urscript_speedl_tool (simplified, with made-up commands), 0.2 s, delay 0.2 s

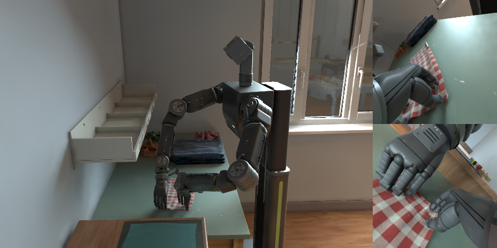R -124 851 1377, 0 100 0, 0 0 -100, 23, tips 13 21 104, 18 57 105, 4 57 105, -10 58 103, -24 60 92. L -16 851 1365, 0 100 0, 0 0 -100, 24, tips 13 -21 105, 18 -58 105, 3 -57 105, -10 -58 102, -24 -60 92. Base. Camera 867, -1 31 95, 100 2 0

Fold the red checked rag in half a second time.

right: speedl(in_tool([0.000, 0.000, 0.000, 0.00, 0.00, 0.00]), a=5)
right: rq_move(179)
right: set_thumb([0.000, 0.000, 0.000])
right: set_index([0.000, 0.000, 0.000])
right: set_middle([0.000, 0.000, 0.000])
right: set_ring([0.000, 0.000, 0.000])
right: set_little([0.000, 0.000, 0.000])
left: speedl(in_tool([0.002, 0.003, 0.005, 0.00, 0.00, 0.00]), a=5)
left: rq_move(180)
left: set_thumb([0.000, 0.000, -0.005])
left: set_index([0.000, 0.000, 0.000])
left: set_middle([0.000, 0.000, 0.000])
left: set_ring([0.000, 0.000, 0.000])
left: set_little([0.000, 0.000, 0.000])
set_base([0.000, 0.000, 0.00])
